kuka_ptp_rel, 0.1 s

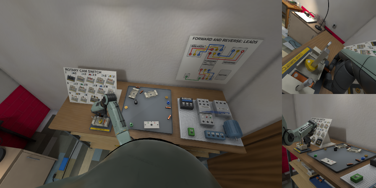R joints -37 17 84 29 -78 -56, 465 420 -3, 4 0 -100, -4 100 0, 2, tips 23 41 129, 24 71 131, 8 52 81, -14 49 72. Torso joints 725. Base. Camera 103 16 833, 60 13 -79, 21 -98 0

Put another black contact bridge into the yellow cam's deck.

GRIP(7.2)
SET_middle({middle_x 0.0, middle_y 0.0, middle_z 1.3})
SET_ring({ring_x 0.0, ring_y -0.5, ring_z 1.4})
